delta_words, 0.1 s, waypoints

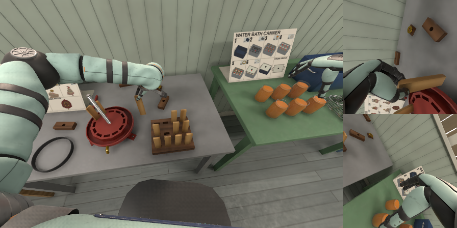R 416 259 301, 20 98 6, -31 0 95, 81, tips 13 -10 103, 18 89 104, 3 90 105. L -163 432 417, -52 83 -19, 13 -14 -98, 7, tips 13 -29 104, 20 -49 105, 5 -48 105. Base. Camera 644, -1 81 59, 100 1 0

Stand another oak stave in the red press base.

R right 0t500500500i500500500m500500500 L left 87 up 7 away 19 tipnear 4 ccw 1 tipright 1 close 7t502485495i498507497m500507497 B500500500
